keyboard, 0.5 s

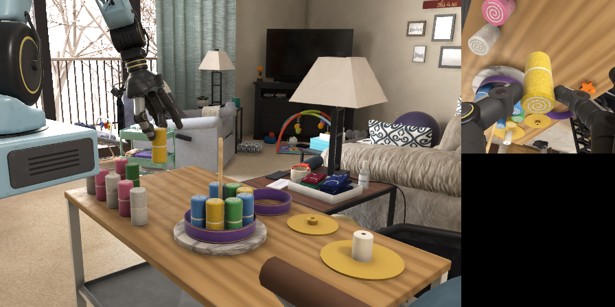R -215 235 1209, 27 96 -9, 31 0 95, 36, tips 0 -31 176, 30 95 176, 0 29 178, -30 95 177. Camera 473, 0 24 97, 100 -1 0

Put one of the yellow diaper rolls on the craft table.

> a55 f24 w60 e2 x15
